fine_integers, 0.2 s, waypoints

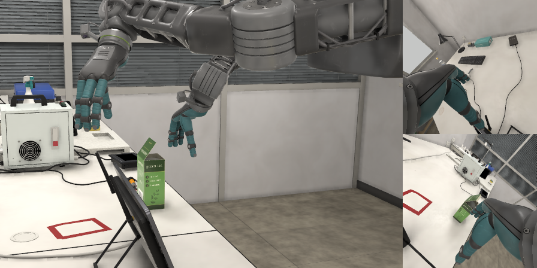R 301 -366 224, 1 -3 -100, 20 -98 3, 96, tips 15 -12 123, 21 106 124, 4 106 125, -13 107 122. L 586 -15 375, 0 0 -100, -55 -84 0, 96, tips 15 12 123, 21 -106 124, 4 -106 125, -13 -107 122. Base. Camera 740 995 548, -33 -92 -20, -94 34 2
30081,-36600,22389,30933,3098,57,9600,1495,-1195,12309,2111,10564,12424,395,10617,12531,-1255,10667,12163,58607,-1527,37510,30090,-8954,32,9600,1503,1196,12309,2112,-10565,12424,395,-10618,12530,-1256,-10691,12154,0,0,0

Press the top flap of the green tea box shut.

30153,-39106,23395,30020,5282,-32,9600,1493,-1193,12310,2113,10562,12425,393,10616,12531,-1256,10666,12164,58604,-1532,37510,30091,-8954,37,9600,1501,1195,12310,2112,-10562,12425,395,-10616,12531,-1257,-10692,12153,-23,1,0
